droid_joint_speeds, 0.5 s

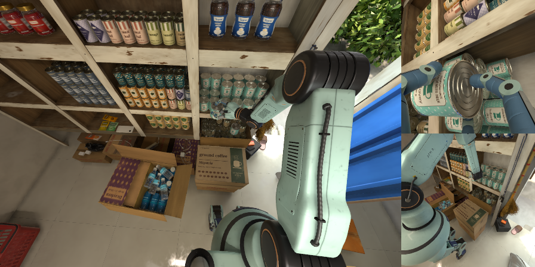R joints 3 42 112 -57 -57 78, 595 142 495, 64 67 -38, 76 -47 46, 55, tips 0 -47 146, 9 6 145, -42 24 146. Torso joints 288. Base. Camera 40 213 1079, 52 2 -85, 4 -100 0

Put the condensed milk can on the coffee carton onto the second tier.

[-0.07, 0.08, -0.46, -0.30, 0.18, 0.43, 0.72, 0.000, 0.000, 0.000, 0.000, 0.000, 0.000, 0.000, -0.002, -0.002, 0.000, 0.000, 0.000, 0.000]
